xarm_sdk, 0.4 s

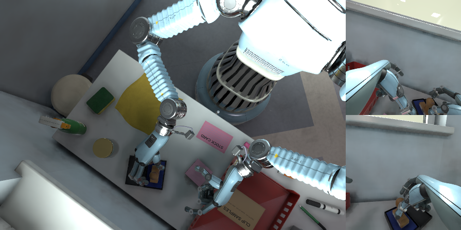R 657 -96 816, 34 54 -77, 93 -32 19, 58, tips 16 52 128, 26 126 127, 7 127 127, -9 64 71, -21 60 63. L 615 42 881, 28 -77 -57, -94 -34 1, 71, tips 16 -25 127, 16 -155 128, 7 -69 82, -9 -63 72, -21 -60 63. Camera 550 -78 1672, -12 -9 -99, -57 82 -1
right.set_servo_cartesian([657.3, -96.2, 816.0, 166.3, -37.9, 79.4])
right.set_gripper_position(459)
right.move_thumb(16.4, 51.6, 127.8)
right.move_index(26.0, 126.1, 127.4)
right.move_middle(7.2, 126.8, 127.3)
right.move_ring(-9.1, 63.5, 70.9)
right.move_little(-20.6, 60.5, 62.8)
left.set_servo_cartesian([614.5, 42.2, 881.4, 179.3, -55.0, -69.5])
left.set_gripper_position(555)
left.move_thumb(16.5, -24.8, 126.7)
left.move_index(16.4, -154.6, 127.9)
left.move_middle(6.9, -69.1, 82.0)
left.move_ring(-9.1, -62.6, 71.9)
left.move_little(-20.7, -60.3, 63.1)

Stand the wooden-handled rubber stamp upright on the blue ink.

right.set_servo_cartesian([652.8, -120.5, 860.3, 166.3, -37.9, 79.4])
right.set_gripper_position(628)
right.move_thumb(16.4, 40.6, 127.8)
right.move_index(26.0, 137.1, 127.4)
right.move_middle(7.2, 137.8, 127.3)
right.move_ring(-9.2, 63.4, 72.0)
right.move_little(-19.9, 60.6, 62.9)
left.set_servo_cartesian([614.4, 42.1, 881.5, 179.3, -55.0, -69.5])
left.move_thumb(16.2, -22.8, 125.8)
left.move_index(16.4, -154.2, 127.7)
left.move_middle(6.9, -69.1, 81.9)
left.move_ring(-9.2, -62.8, 71.5)
left.move_little(-20.2, -60.4, 63.4)
